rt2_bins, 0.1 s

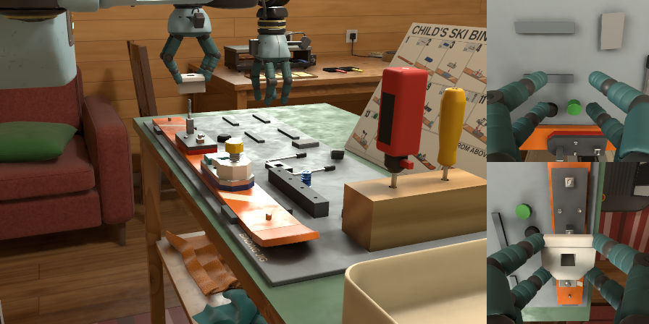R 357 107 984, 0 0 -100, -100 0 0, 41, tips 20 -28 130, 19 29 131, -19 25 130, -19 -24 130. L 533 100 930, 0 0 -100, 0 -100 0, 39, tips 19 28 131, 19 -28 131, -19 -28 131, -19 28 131. Base. Camera 89 -955 1140, 32 90 -30, 94 -34 0

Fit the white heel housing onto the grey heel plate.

0 128 128 128 128 128 128 196 128 128 128 128 128 128 128 128 128 128 128 128 128 128 128 128 128 128 163 128 128 128 128 128 128 128 128 128 128 128 128 128 128 128
